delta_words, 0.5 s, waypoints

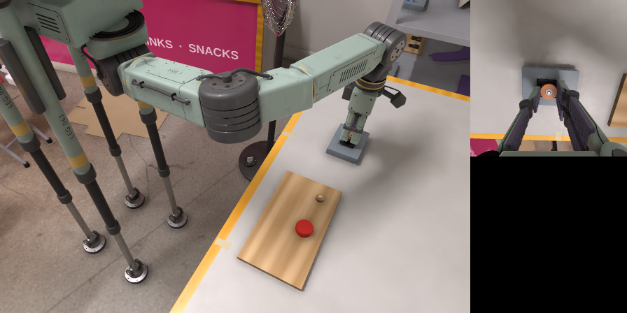R 294 610 631, 0 100 0, -44 1 -90, 28. Base. Camera 664, -1 74 67, 100 1 0

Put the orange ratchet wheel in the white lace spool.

R down 1 near 2 tipaway 0 close 7
